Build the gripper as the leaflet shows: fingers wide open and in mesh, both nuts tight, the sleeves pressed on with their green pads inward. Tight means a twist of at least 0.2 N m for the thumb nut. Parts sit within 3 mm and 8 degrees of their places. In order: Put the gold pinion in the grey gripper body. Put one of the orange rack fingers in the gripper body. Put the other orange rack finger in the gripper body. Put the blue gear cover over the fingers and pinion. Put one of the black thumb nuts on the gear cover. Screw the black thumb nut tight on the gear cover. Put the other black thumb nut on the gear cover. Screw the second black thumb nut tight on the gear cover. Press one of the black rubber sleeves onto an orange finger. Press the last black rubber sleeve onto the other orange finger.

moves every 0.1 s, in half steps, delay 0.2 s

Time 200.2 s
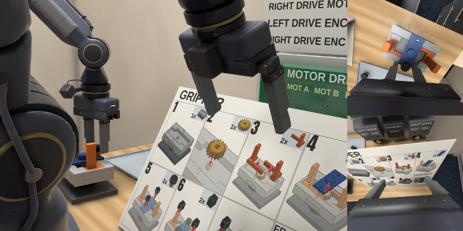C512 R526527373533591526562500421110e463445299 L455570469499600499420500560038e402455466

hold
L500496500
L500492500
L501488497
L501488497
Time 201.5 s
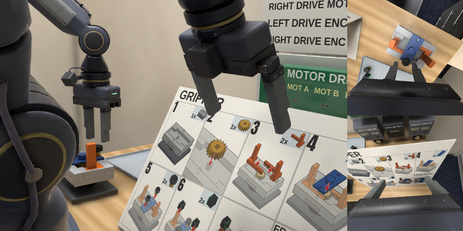C512 R526527373533591526562500421110e463445299 L456563470500600499415500553038e399452462

L510472498500460500500
L516476498500460500500
L526482496500460500500
L528490496500460500500
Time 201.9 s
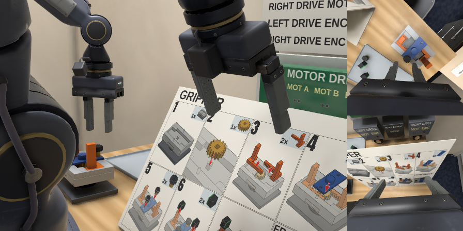C512 R526527373533591526562500421110e463445299 L458557470500600499404500528038e397450458

L531498497500462500500
L531502497500462500500
L533504496500460500500
L533504496500460500500
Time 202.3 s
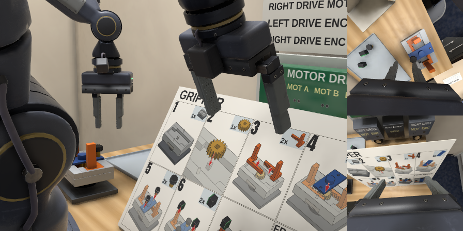C512 R526527373533591526562500421110e463445299 L464556469500600499400500500038e401450458

L533506496500460500500
L530508495500460500500
L528508494500460500500
L528508496502460499500
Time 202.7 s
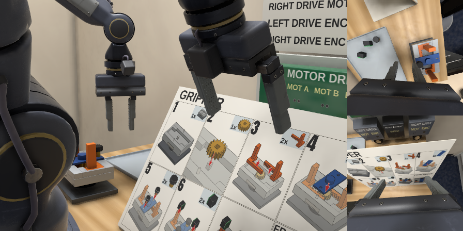C512 R526527373533591526562500421110e463445299 L471557469500600499404500472038e408452460

L529506498502460499500
L529506498500460500500
L529504498499460498500
L529504498499462498500
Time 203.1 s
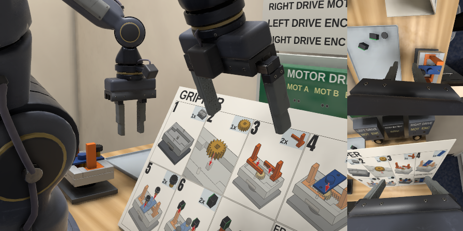C512 R526527373533591526562500421110e463445299 L477559468500600500416500445038e414453461

L529504498502460499500
L528506496500460500500
L528506496500460500500
L528504496500462500500
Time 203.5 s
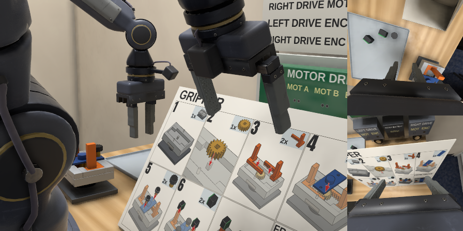C512 R526527373533591526562500421110e463445299 L483560468500600500435500424038e420454460

L530504495502462499500
L530506495502460499500
L529508498500460500500
L529508498500460500500
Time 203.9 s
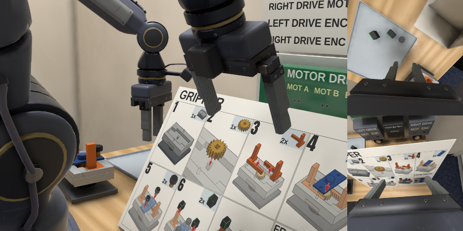C512 R526527373533591526562500421110e463445299 L490562467500600500458500409038e426456459

L527510498500462500500
L526512495500462500504
L523518493499460498500
L521520492501460497500
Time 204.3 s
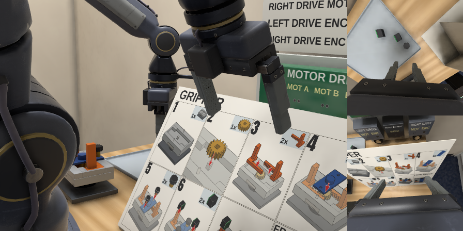C512 R526527373533591526562500421110e463445299 L496564467500600500486500401038e433458457

L517524494502460499500
L517526494500460500497
L514528497500460500500
L510528498500462500507
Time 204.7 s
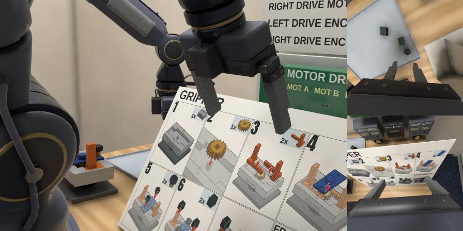C512 R526527373533591526562500421110e463445299 L500568465500600501514501401042e439460455

L507526497500464500500
L507524497500468500500
L507522497499480498500
L506520498
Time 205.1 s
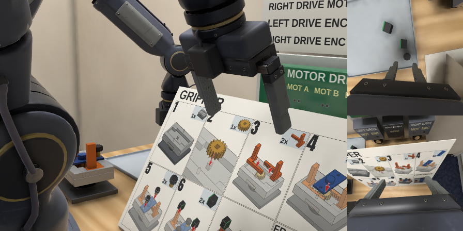C512 R526527373533591526562500421110e463445299 L503574465500600500540500408039e445463454

L504516499
L504514499
L504512499
L501512497
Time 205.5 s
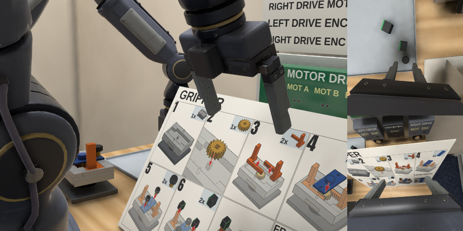C512 R526527373533591526562500421110e463445299 L504578464500600500545500411039e448465453

L501508497
L499506498
L500502500
hold
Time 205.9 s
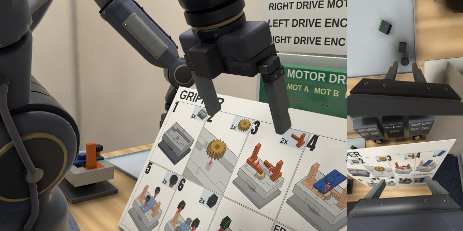C512 R526527373533591526562500421110e463445299 L505581464500600500545500411039e449467453

hold
L497500499
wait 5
L498498501500500500497
L497502499
L497508499500500500507
L497512499
L498512501
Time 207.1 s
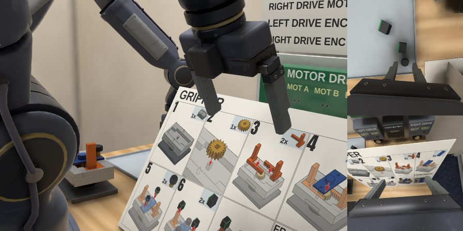C512 R526527373533591526562500421110e463445299 L505581464500600500545500411039e450467454

L498510501
L498510501
L498510501
L498512501
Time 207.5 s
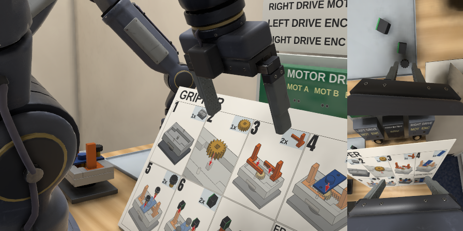C512 R526527373533591526562500421110e463445299 L505584464500600500545500411036e451469454

L500512500
L500512500
L500510500
L498506501
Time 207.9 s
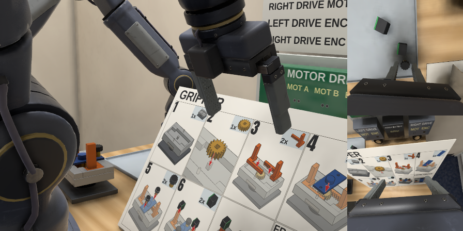C512 R526527373533591526562500421110e463445299 L505587464500600500545500411036e452470454

hold
L497500499
hold
hold
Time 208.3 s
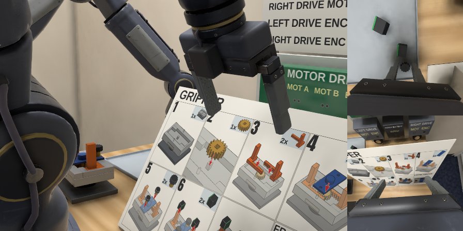C512 R526527373533591526562500421110e463445299 L505588464500600500545500411036e453471455

L500498500500500500464
hold
hold
L497500499
hold
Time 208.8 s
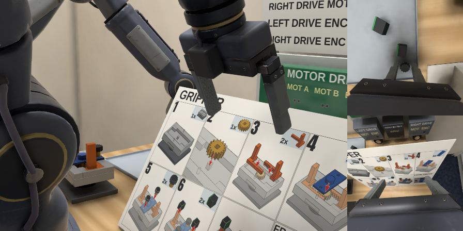C512 R526527373533591526562500421110e463445299 L505588464500600500545500411036e453472454

hold
hold
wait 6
L497486499
L496472500500498500500
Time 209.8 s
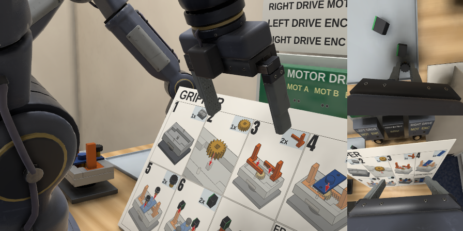C512 R526527373533591526562500421110e463445299 L505588464500600500545500411024e453472454

L494452502
L491442504500498500500
L474432510500498500500
L452432514500496500500
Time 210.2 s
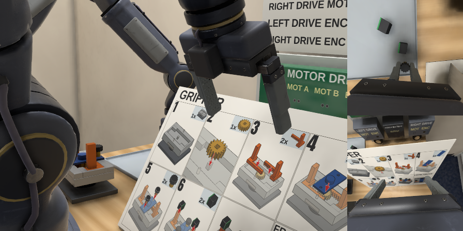C512 R526527373533591526562500421110e463445299 L505582465500600500546500411024e451469454

L429442520500496500500
L416456521501496502500
L413462524501496502500
L415464523500496500500
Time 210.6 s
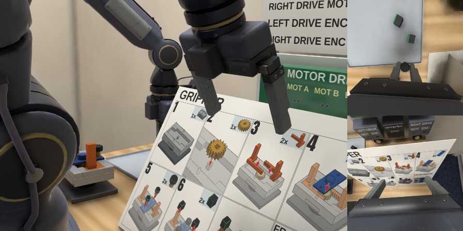C512 R526527373533591526562500421110e463445299 L494569468501600500548500412024e439459453

L412468520500496500500
L411470512498496501500
L410476500499496503500
L410482489501496502500
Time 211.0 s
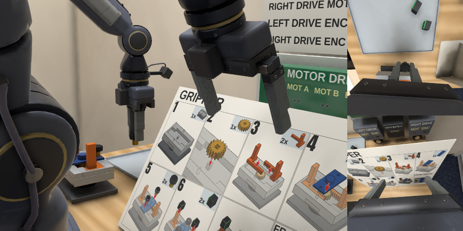C512 R526527373533591526562500421110e463445299 L476563472501600501550500414024e424451453

L410492476501496502500
L416498470500496500500
L418504463500496500500
L423506461500496500500
